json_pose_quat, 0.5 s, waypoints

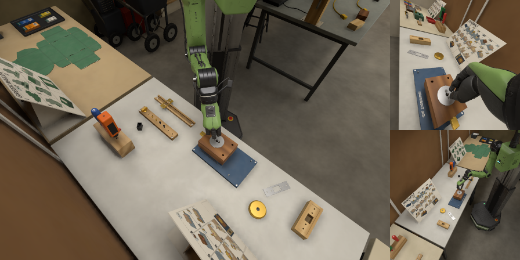R 494 -128 134, 3 13 -99, 99 -11 2, 0, tips 15 40 125, 24 55 126, 6 53 125, -10 41 61. Base. Camera 901 -270 806, -54 8 -84, 13 99 1
{"arm": {"position": [0.494, -0.128, 0.134], "rotation": [0.038, -0.742, -0.667, -0.057], "gripper": 0.000, "thumb": [0.015, 0.040, 0.125], "index": [0.024, 0.055, 0.126], "middle": [0.006, 0.053, 0.125], "ring": [-0.010, 0.041, 0.061]}, "base": [0.000, 0.000, 0.000]}

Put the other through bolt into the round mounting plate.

{"arm": {"position": [0.494, -0.128, 0.128], "thumb": [0.015, 0.044, 0.123], "index": [0.023, 0.052, 0.125], "middle": [0.006, 0.051, 0.124]}}
